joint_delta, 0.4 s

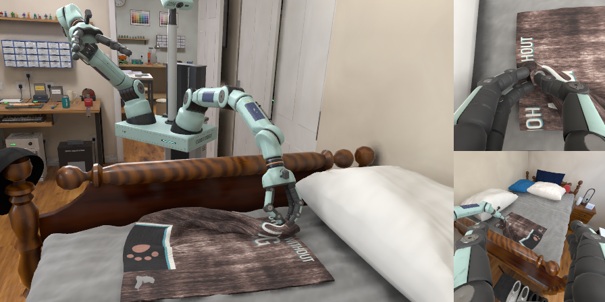R joints -10 52 56 52 -38 54 44, 709 243 1450, 30 87 -39, 94 -33 0, 152, tips 0 -92 177, 15 91 178, -15 91 178. L joints 49 56 -3 38 -25 44 76, 606 929 955, 33 43 -84, 71 -70 -7, 2, tips 0 19 175, 15 -9 176, -15 0 177. Torso joints 578. Camera 1598 1186 1526, -85 -42 -32, -46 89 5

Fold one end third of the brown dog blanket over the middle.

Rt500500500i500499500m500500500 L503503502503505483504498t500478490i500515493m500519490
